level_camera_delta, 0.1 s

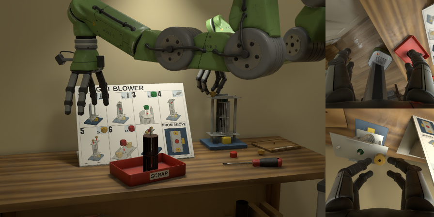R 194 214 1623, -7 99 13, -88 0 -48, 35, tips 18 -25 147, 18 25 146, -18 25 146, -18 -25 147. L -201 185 1074, 0 100 0, 30 0 96, 126, tips 18 74 147, 18 -74 147, -18 -74 147, -18 74 147. Base. Camera 1298, 0 18 98, 100 0 0

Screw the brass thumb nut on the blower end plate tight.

R494500495500445501501t500500500i500500500m500500500r500500500 L500500500 B500500500
